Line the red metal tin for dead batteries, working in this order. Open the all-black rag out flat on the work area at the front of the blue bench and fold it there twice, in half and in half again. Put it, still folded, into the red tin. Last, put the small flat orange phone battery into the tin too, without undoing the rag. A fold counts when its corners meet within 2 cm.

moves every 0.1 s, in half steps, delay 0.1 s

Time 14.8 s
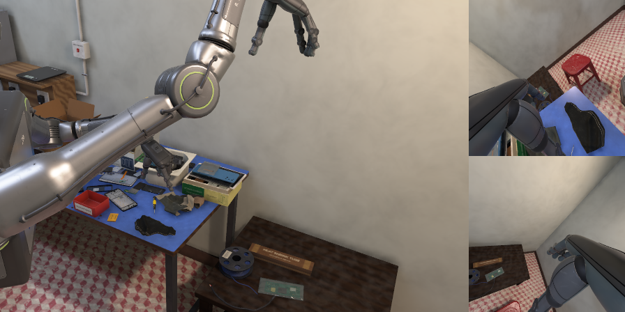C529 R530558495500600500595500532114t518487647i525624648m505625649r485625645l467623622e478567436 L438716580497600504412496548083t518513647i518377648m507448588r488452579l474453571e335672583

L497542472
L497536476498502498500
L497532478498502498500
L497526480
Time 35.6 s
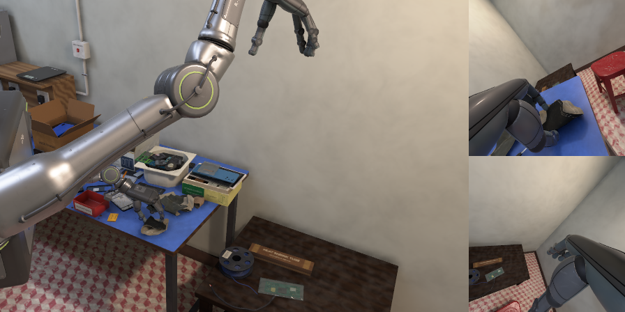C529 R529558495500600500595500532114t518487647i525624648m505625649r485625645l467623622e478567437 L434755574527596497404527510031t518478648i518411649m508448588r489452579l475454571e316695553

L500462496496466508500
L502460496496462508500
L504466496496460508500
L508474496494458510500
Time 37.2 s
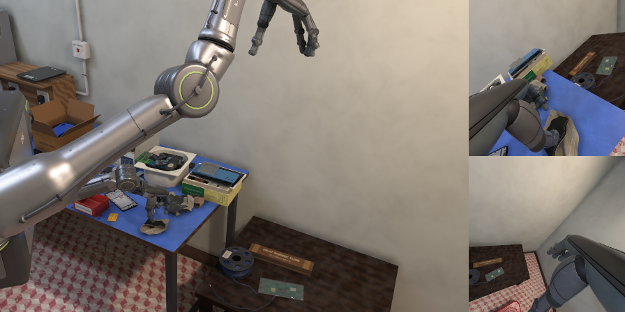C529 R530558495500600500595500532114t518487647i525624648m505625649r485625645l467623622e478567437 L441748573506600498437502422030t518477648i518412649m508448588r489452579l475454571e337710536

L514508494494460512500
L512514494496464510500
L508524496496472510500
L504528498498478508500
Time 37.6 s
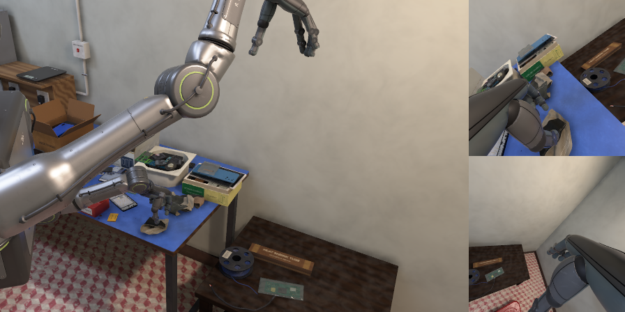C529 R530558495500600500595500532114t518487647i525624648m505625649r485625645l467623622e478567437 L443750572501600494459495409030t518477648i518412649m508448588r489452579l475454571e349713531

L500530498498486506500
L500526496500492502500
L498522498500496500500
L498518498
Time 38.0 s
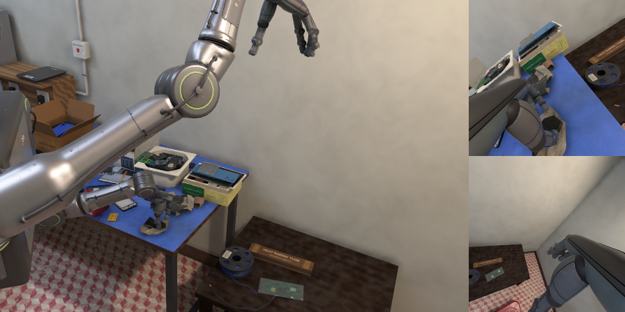C529 R530558495500600500595500532114t518487647i525624648m505625649r485625645l467623622e478567437 L444755572498600493469493405030t518477648i518412649m508448588r489452579l475454571e353714528

L498512498
hold
hold
hold
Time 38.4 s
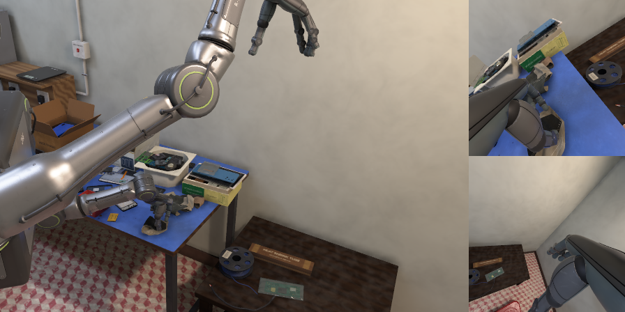C529 R529558495500600500595500532114t518487647i525624648m505625649r485625645l467623622e478567437 L444757572498600493470493405029t518477648i518412649m508448588r489452579l475454571e353714528

L500504498
L500504498498500502500t500498500i500502500
L500504500496498502500t500497500i500503500
L502504500496496502500t500489498i501511498m500500498r499500497l500500498
L502504502496492502500t501480496i502520496m500500496l500500497
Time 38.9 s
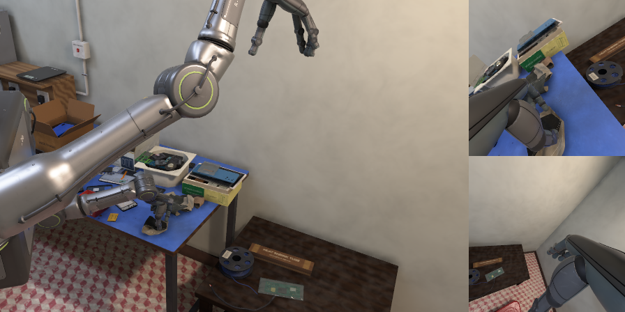C529 R529558495500600500595500532114t518487647i525624648m505625649r485625645l467623622e478567437 L444757573498600493470492405026t518475648i518414649m508448588r489452579l475454571e354714528

L502504502496492502500t502475493i503525493r500500496l501500497
Lt501484496i502515496m500500496r500500496l501499497
Lt500496500i500503500m500500496l501499497
Lt499504503i499496503m500500496r500500497l501499497
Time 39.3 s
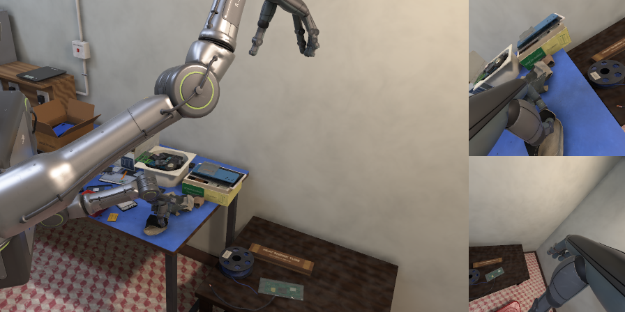C529 R530558495500600500595500532114t518487647i525624648m505625649r485625645l467623622e478567437 L444758573497600490474490404000t519453643i520435644m508448583r488452574l475453567e355714529

Lt499506503i499495503m500500496r500499497l500500497
Li499495502m500500496r500499497
Li499497502m500499497l500499498
Lt500502501i499497502m500499500r499498499l500499500
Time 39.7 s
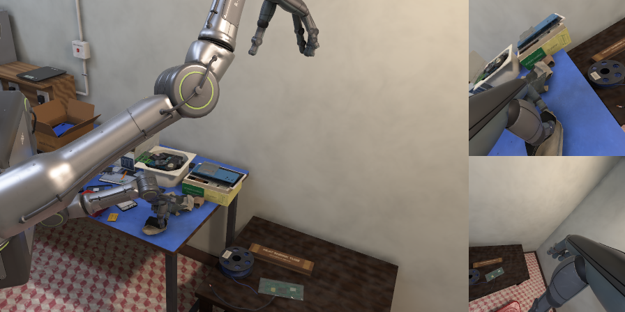C529 R529558495500600500595500532114t518487647i525624648m505625649r485625645l467623622e478567437 L444758573497600490474490404001t518459646i519431647m508448578r489452570l475452563e356714529

Lt500502501i499496501m500500503r500499501l500500502
L498500498500498500500t500503501i499495501m500500502
L498500500502496498500t500505501i499492501m500502504r500501504
L498500500502494498500t500508501i499490502m499502505r500501505l500500502
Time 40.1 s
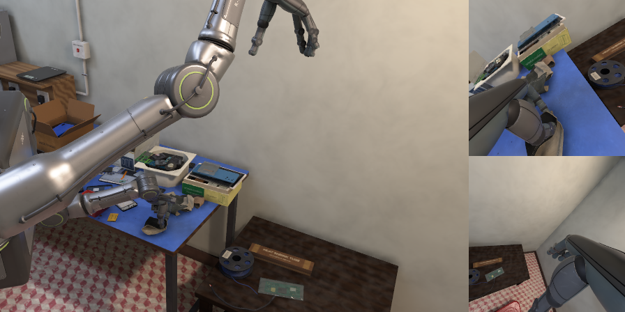C529 R529558495500600500595500532114t518487647i525624648m505625649r485625645l467623622e478567437 L444758573497600491475490404005t518462647i519430648m508448579r488451571l474452565e356714529

L498500500t500508501i499489502m499502506r500501506
L498500500i499490501r500500505l500500502
Li499490501m500500503l500500502
Li499491501m500499502l500500502
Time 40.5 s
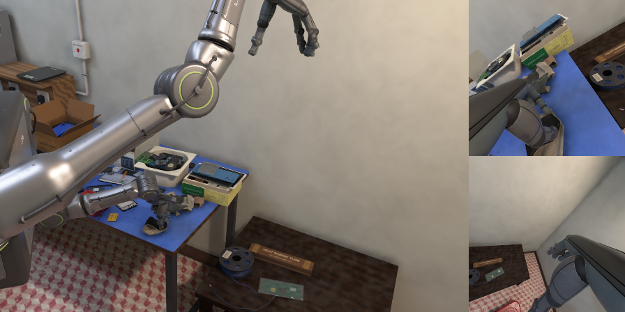C529 R529558495500600500595500532114t518487647i525624648m505625649r485625645l467623622e478567437 L444757573498600491477491403016t518470648i518422648m507450586r488452578l474452567e356714529

L500500500i499492501m500499502l500500502
Li499492501
Lm500499501
Ll501501501
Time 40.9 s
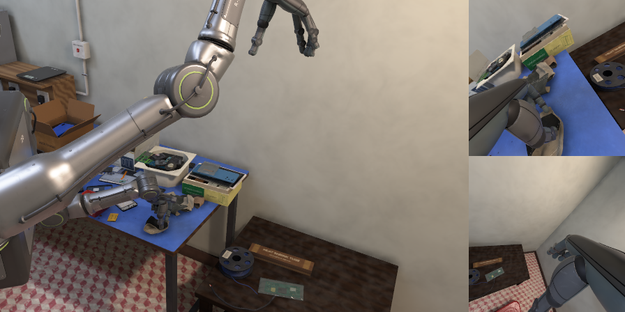C529 R529558495500600500595500532114t518487647i525624648m505625649r485625645l467623622e478567437 L445757574498600492477491403020t518470648i518417649m507449588r488452579l474452569e356714529

hold
Li499496501
Li499497501l500501501
Lt500495499i500501500
Lt501491498i501506499m500500497r500500497l500500498
Ll501500498
L498492498t500497500i500504500
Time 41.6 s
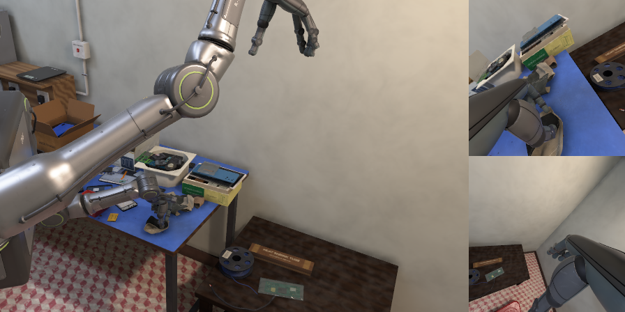C529 R529558495500600500595500532114t518487647i525624648m505625649r485625645l467623622e478567437 L445757574498600492477492403013t518464647i518419649m508448586r488452577l474454569e356714529

L498480498t499504501i499499501m500500501r500500501l501500501
L498470498498496500500t499508501i499497501m500500503r500500502l500500502
L498468498498488500500t500502500i499500500
L494474496498480500500t500498500i500505500r500500501
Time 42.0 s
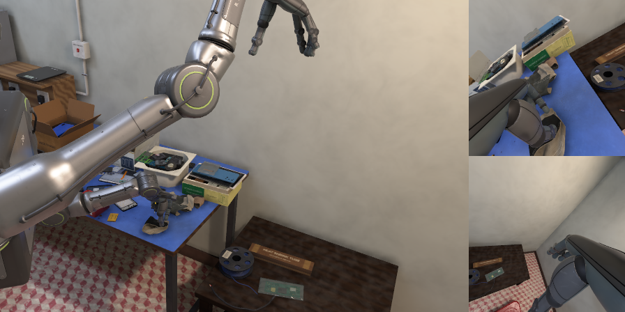C529 R530558495500600500595500532114t518487647i525624648m505625649r485625645l467623622e478567437 L444754574499600491478491403016t518468648i518419649m508449587r488452578l475454570e356714530

L492482492498472502500t501490498i501510498m500500499r500500499l500500499
L488488490498468502500t500500501i500501500m500500501r500500501l500500501
L488494490498468502500t500501500i500501500
L490500492498470502500t500495499i501507499m500500499r500500499l501500500
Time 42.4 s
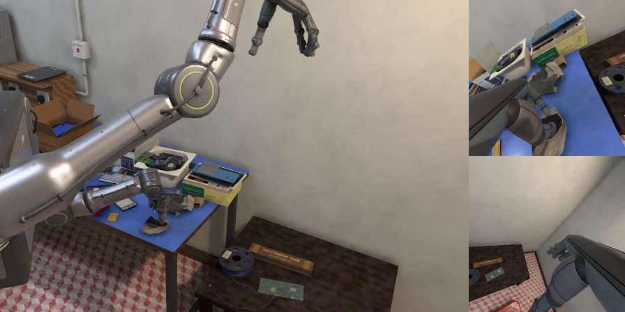C529 R530558495500600500595500532114t518487647i525624648m505625649r485625645l467623622e478567437 L443752573500599489494489401009t518463647i518424649m508449588r488452578l474454571e359713530

L494506496498472502500t499500500i500500501m500499500r499500500l501500500
L498512498t500496499i500503499r500500499
L500518498t500504501i499496501r500500501
L498520498t500503501
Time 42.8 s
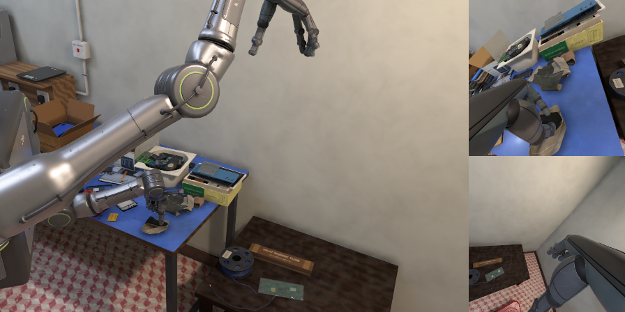C529 R530558495500600500595500532114t518487647i525624648m505625649r485625645l467623622e478567437 L442753572501599488509488401006t518461647i519427649m508448588r488452578l475454571e362714529

L498518498
L498516498
L498512498
L498508498
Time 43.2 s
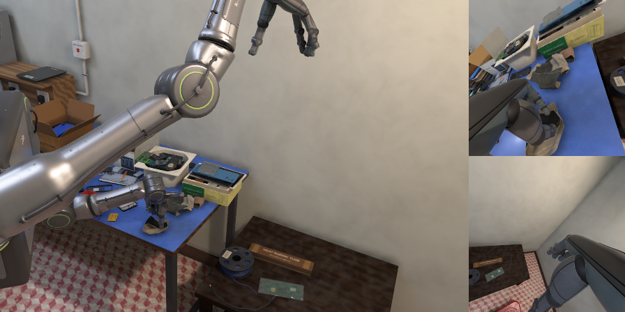C529 R529558495500600500595500532114t518487647i525624648m505625649r485625645l467623622e478567437 L442757572500599488509488401011t518465648i518425649m508448588r488452579l475454571e362714528

Li500499500
hold
Li500498500
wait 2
Lt500496500i500501501
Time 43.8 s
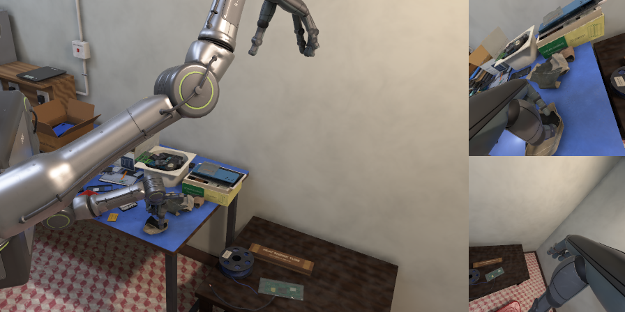C529 R529558495500600500595500532114t518487647i525624648m505625649r485625645l467623622e478567437 L442757573501599489509489401011t518465648i518426649m508448588r488452579l475454571e362714528

Lt500494500i500502501
Li500503501
Lt500495500i500505500
Lt500495500i501506500
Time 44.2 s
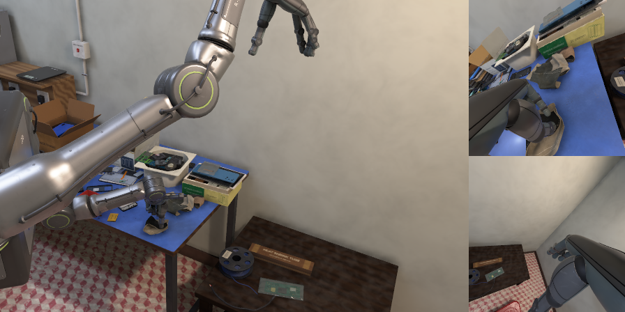C529 R529558495500600500595500532114t518487647i525624648m505625649r485625645l467623622e478567437 L442757573501599489509489401004t518460648i518428650m508448588r488452579l475454571e362714528

Lt500495500i501506500
Lt500495500i501505500
Lt500495500i501505500
L498504496t500495500i501505500
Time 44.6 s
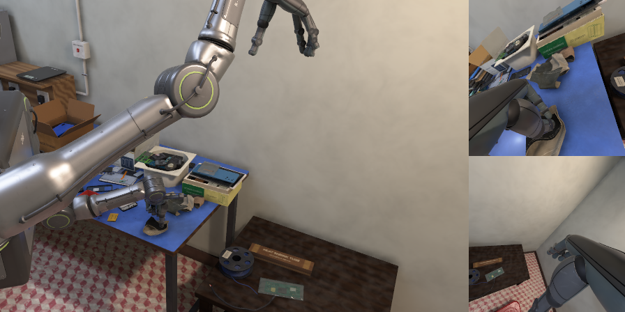C529 R529558495500600500595500532114t518487647i525624648m505625649r485625645l467623622e478567437 L442757573501599489509489401000t518453648i520436650m508448588r488452579l475454571e362714528

Lt500495499i500505499
Lt500494500i501505499
Lt501492498i501507498
Lt502481493i503517493m500501497r500500497l500499498
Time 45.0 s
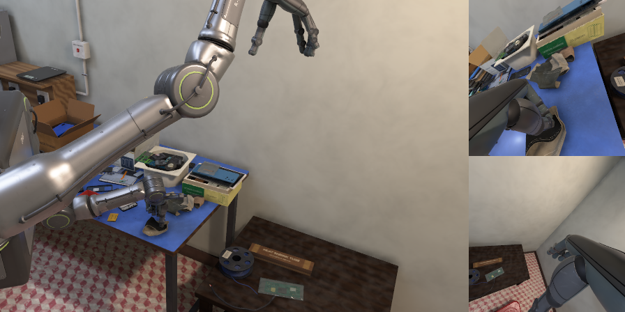C529 R529558495500600500595500532114t518487647i525624648m505625649r485625645l467623622e478567437 L442757573501599489509489401000t518452649i520438650m508448588r488452579l475454571e362714528

Lt503470487i505528487m500500496l501500497
Lt504468485i506531485m500500496r500500496l501500497
L498504496m500500496r500500496l501500497
Lm500500496l501500497
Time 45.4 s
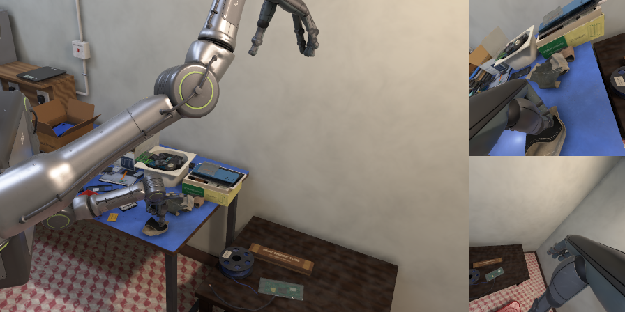C529 R529558495500600500595500532114t518487647i525624648m505625649r485625645l467623622e478567437 L442758573501599489509489401000t516450648i520439649m508448584r488452575l475454568e362714528

Lm500500496r500500497l500500497
Lm500500496r500499497l500500497
Lm500500496r500499497
Lr499499497l500499497
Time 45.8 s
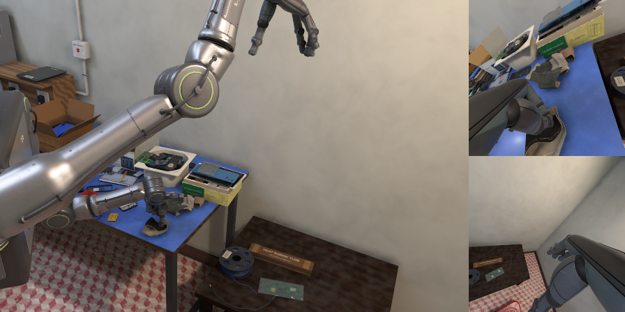C529 R529558495500600500595500532114t518487647i525624648m505625649r485625645l467623622e478567437 L442758573501599489509489401000t516450648i520439649m508448579r489452571l475453564e362714528

Lm500499497r499499497
L500496498500500500500
L498492496m500499498r500499498l500499499
L498486496t505470486i506529485
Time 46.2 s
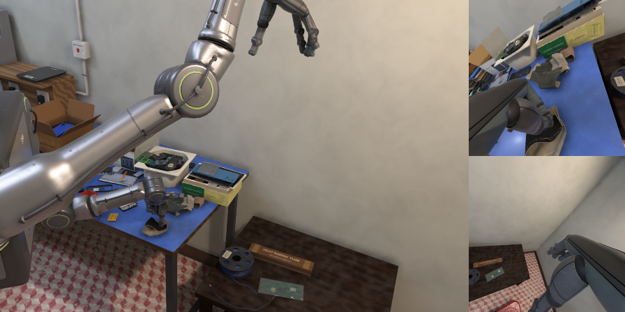C529 R529558495500600500595500532114t518487647i525624648m505625649r485625645l467623622e478567437 L442757572501599489509489401000t516450648i520439649m508447575r488451568l475452562e362714528

L498478496502500500500t504480491i503518492m500500502r500500501l500500501
L500474496t502501498i500500498m500501507r500501507l501501504
L500474492504502500500t501514500i498486500m500503510r500501506l501502508
L500478488506502500500t501516501i498486500m500501510r500501504
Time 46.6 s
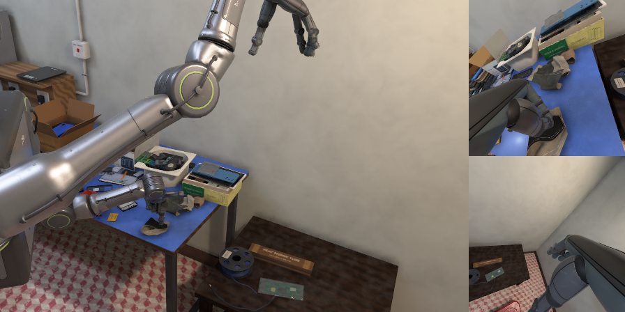C529 R529558495500600500595500532114t518487647i525624648m505625649r485625645l467623622e478567437 L442754572501599490509490401000t517452647i520438649m508448579r488451571l475453564e362714528

L500484486506504500500t500512501i498487501m500502505r500500502
L500488486506502500500t500505500i499494500m500500503r500500502l500500502
L502492486506502500500m499499502r500500502l500500502
L502494486506502500500r500500502
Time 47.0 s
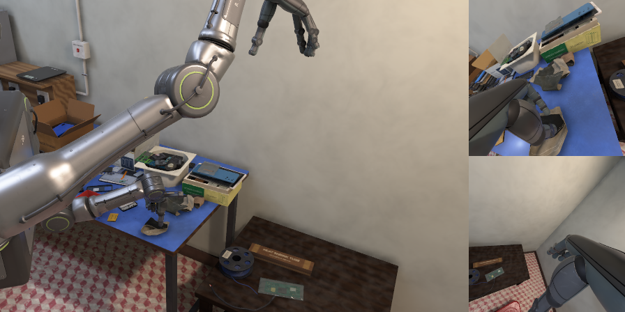C529 R530558495500600500595500532114t518487647i525624648m505625649r485625645l467623622e478567437 L443752570500600493507493401011t517465648i518424649m508449587r488452575l475454570e362715525

L502498486506504500500r500500502
L500500486r500500502
L500504490504502500500
L500506494r500500501
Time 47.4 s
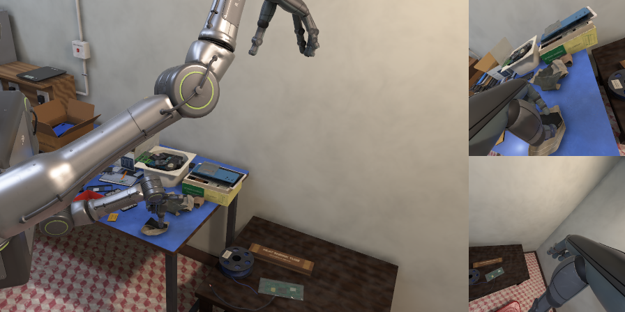C529 R530558495500600500595500532114t518487647i525624648m505625649r485625645l467623622e478567437 L443752569500600496506496400012t518465648i518423649m507448589r488452577l474454571e363716521

L498508496
L498508498
L498510498i501500500
L498510498
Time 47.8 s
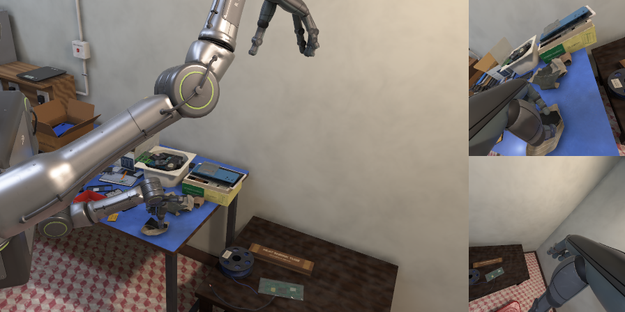C529 R530558495500600500595500532114t518487647i525624648m505625649r485625645l467623622e478567437 L443754568500600497505497400012t518465648i518423649m507448589r488452578l474454571e363716519

L498512498
L498512498
L500512498i499500500
L500510498
